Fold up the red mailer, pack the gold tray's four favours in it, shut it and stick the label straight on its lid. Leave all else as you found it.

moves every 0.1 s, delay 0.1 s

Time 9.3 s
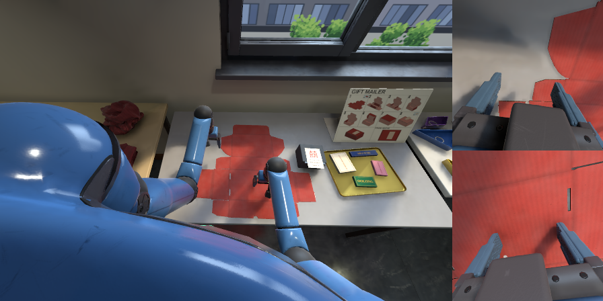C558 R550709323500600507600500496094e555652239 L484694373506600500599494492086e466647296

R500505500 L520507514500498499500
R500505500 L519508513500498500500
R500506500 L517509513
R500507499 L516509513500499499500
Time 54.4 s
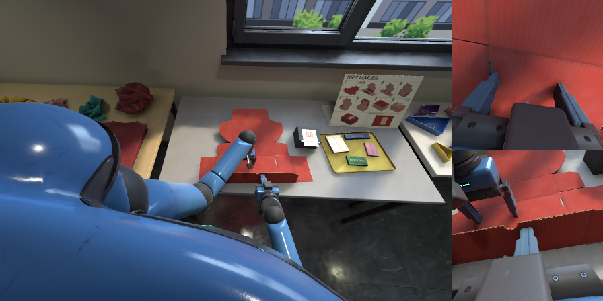C558 R546697331499548588600500501000e559654202 L525710354500600501600500501094e479649289

R500501519495500500500
R500504519493500500500
R500506517493500500500
R500508515493500500500
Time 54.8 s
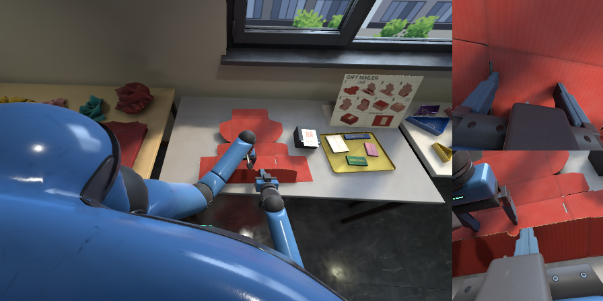C558 R546696338499554584600500501000e558655211 L525710354500600501600500501094e479649289

R500511513492500500500
R500514512493500500500 L500512500
R500518511494500500500
R501520510494500500500
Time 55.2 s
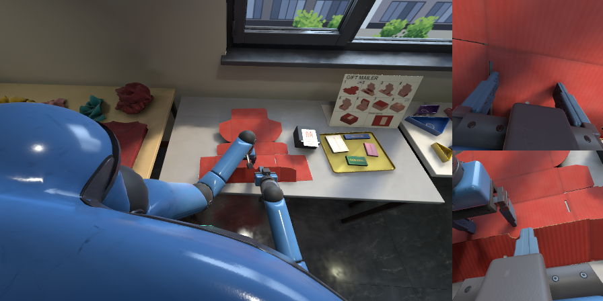C558 R546699342499563578600500501000e557655218 L525710355500600502600500501093e479649290

R501519509
hold
hold
hold
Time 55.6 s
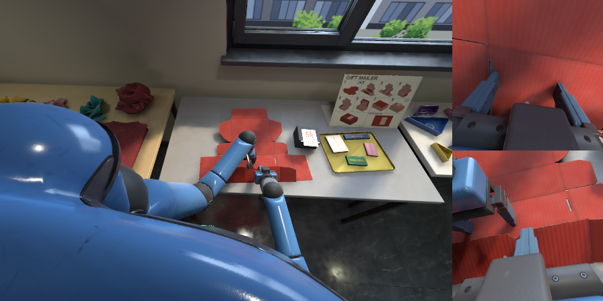C558 R546700344499566575600500501000e557655222 L525710356500600502600500501093e479649290

hold
hold
hold
hold
